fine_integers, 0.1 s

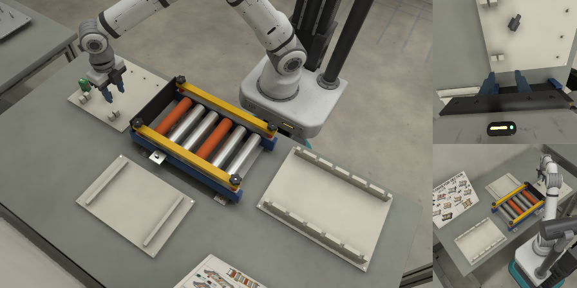R 513 -380 945, 0 1 -100, -100 1 0, 44. Base. Camera 910 269 1722, -46 -29 -84, -56 83 2
51260,-37979,94519,-22110,22267,75,4398,0,0,0

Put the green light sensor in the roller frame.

50781,-44384,91895,-23023,21434,-75,4398,3,4,3
